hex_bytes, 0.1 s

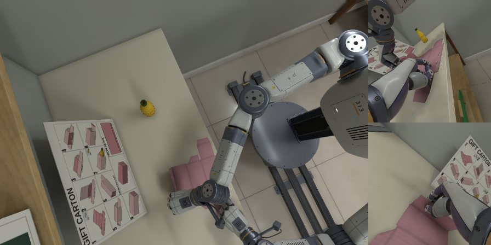R -22 936 -166, -16 98 -6, -91 -17 -38, 0, tips 16 38 124, 21 52 125, 4 52 124, -13 50 121, -28 51 109. L 173 992 -177, -23 93 27, 61 36 -71, 0, tips 32 -78 95, 28 -103 124, 5 -40 64, -10 -37 59, -22 -37 55. Camera 989, 0 99 16, 100 0 0

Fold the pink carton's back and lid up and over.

7FE8078028018027F4FF28008008008008008008008008008008008008008008008047FA803800800800FFF8008008007FF7F37FB800800800800800800800800800
